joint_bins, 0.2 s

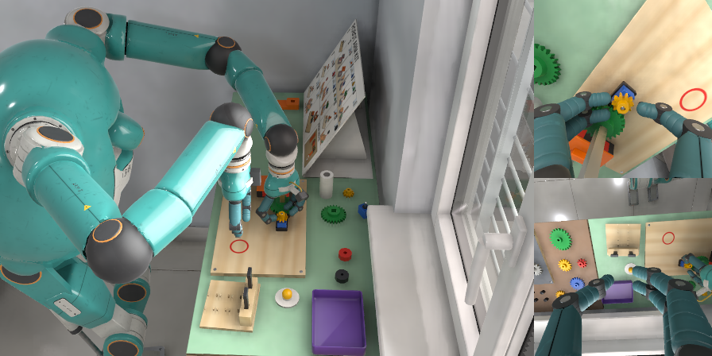R joints 84 85 -49 124 101 -96 -21, 397 -270 262, 0 0 -100, 13 99 0, 25, tips 0 -21 145, 12 21 146, -12 21 146. L joints 95 23 -81 73 -99 78 -77, 498 -36 47, -1 1 -100, -85 -52 0, 31, tips 0 26 130, 12 -23 131, -12 -23 130. Torso joints 436. Base. Camera 414 -1147 1114, 3 76 -65, 100 -7 -3

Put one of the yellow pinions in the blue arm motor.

128 128 128 128 128 128 128 51 128 128 128 128 128 128 128 128 128 128 128 128 128 128 128 128 70 128 128 128 128 127 128 128 128 128 128 128 128 128
